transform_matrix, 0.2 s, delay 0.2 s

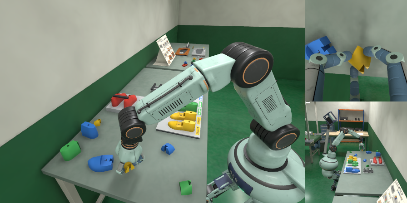R 542 -109 58, 11 -19 -97, -30 93 -22, 32, tips 0 -18 143, 25 10 146, -26 10 145. Base. Camera 560 292 598, -25 -81 -54, -95 31 -1
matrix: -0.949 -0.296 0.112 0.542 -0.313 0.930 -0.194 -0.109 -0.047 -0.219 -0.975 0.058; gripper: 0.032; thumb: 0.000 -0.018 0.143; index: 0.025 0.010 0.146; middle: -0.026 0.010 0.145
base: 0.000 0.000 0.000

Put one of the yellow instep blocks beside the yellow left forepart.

matrix: -0.906 0.408 0.111 0.502 0.385 0.905 -0.182 -0.133 -0.175 -0.122 -0.977 0.067; gripper: 0.017; thumb: 0.000 -0.016 0.142; index: 0.009 0.006 0.140; middle: -0.010 0.007 0.140
